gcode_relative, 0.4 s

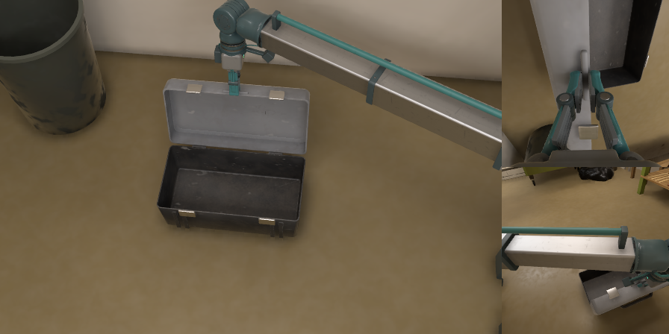R 964 -390 342, 0 25 -97, 0 97 25, 8. Camera 706 675 1808, 11 -49 -87, -99 -13 -5

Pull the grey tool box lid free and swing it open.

G91 G1 X0.8 Y-0.2 Z0.8 A0.1 B0.1 C0.0 S25.8
